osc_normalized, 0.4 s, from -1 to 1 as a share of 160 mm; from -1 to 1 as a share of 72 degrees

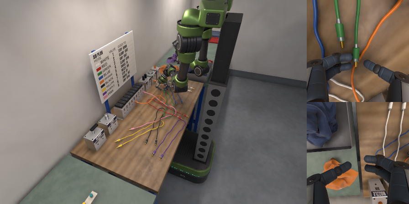R 300 -422 173, -10 1 -99, 0 100 1, 26, tips 0 -22 130, 12 21 131, -12 21 131. L 373 -124 6, 0 0 -100, 83 56 0, 24, tips 0 21 129, 12 -20 131, -12 -20 131. Base. Camera -145 1180 969, 34 -71 -62, -91 -41 -3

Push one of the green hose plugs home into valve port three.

[0.000, 0.000, 0.000, 0.000, 0.000, 0.000, 0.58, 0.000, 0.000, 0.000, 0.000, 0.000, 0.000, 0.000, 0.000, 0.000, -0.040, 0.053, -0.026, 0.001, 0.000, 0.023, 0.62, 0.000, 0.000, 0.000, 0.000, 0.000, 0.000, 0.000, 0.000, 0.000, 0.000, 0.000, 0.000]
